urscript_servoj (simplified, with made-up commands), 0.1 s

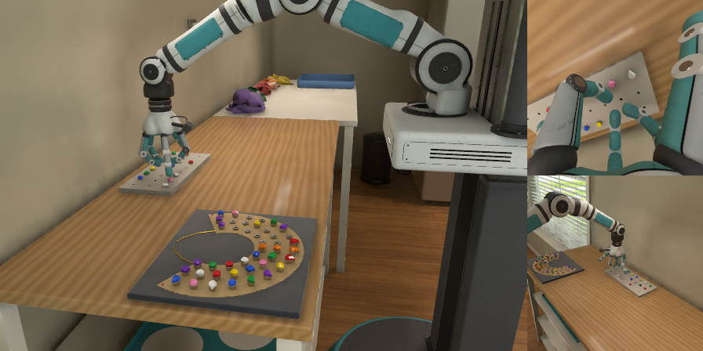R joints -1 57 65 0 58 -10, 743 13 66, 0 0 -100, 98 18 0, 22, tips 0 -19 133, 112 -36 129, 11 15 133, -11 16 133, -113 -37 129. Torso joints 672. Base. Camera 257 1076 444, 18 -92 -34, -98 -19 -1
servoj([-0.0153, 0.9935, 1.1324, 0.0062, 1.0151, -0.1694])
rq_move(219)
set_thumb([0.000, -0.019, 0.133])
set_index([0.112, -0.036, 0.129])
set_middle([0.011, 0.015, 0.133])
set_ring([-0.011, 0.016, 0.133])
set_little([-0.113, -0.037, 0.129])
set_torso([0.672])
set_base([0.000, 0.000, 0.0000])

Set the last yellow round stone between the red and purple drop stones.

servoj([0.0356, 1.1305, 0.8859, 0.0049, 1.1256, -0.1842])
set_index([0.113, -0.037, 0.129])
set_ring([-0.011, 0.015, 0.133])
